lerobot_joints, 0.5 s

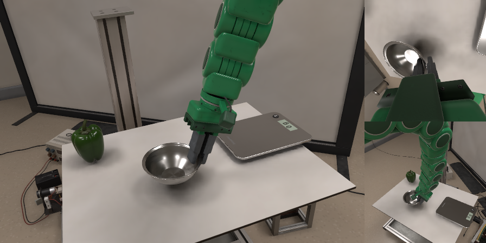R joints -25 22 25 24 1 7 -21, 615 146 62, 0 35 -94, 0 -94 -35, 14. Camera 93 336 465, 83 -26 -49, -33 -94 -7
{"j1.pos": -25.3, "j2.pos": 21.6, "j3.pos": 24.9, "j4.pos": 23.7, "j5.pos": 0.7, "j6.pos": 6.5, "j7.pos": -21.2, "grip.pos": 15}

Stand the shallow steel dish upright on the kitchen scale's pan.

{"j1.pos": -19.3, "j2.pos": 21.8, "j3.pos": 26.7, "j4.pos": 20.7, "j5.pos": -2.8, "j6.pos": 11.0, "j7.pos": -27.2, "grip.pos": 0}
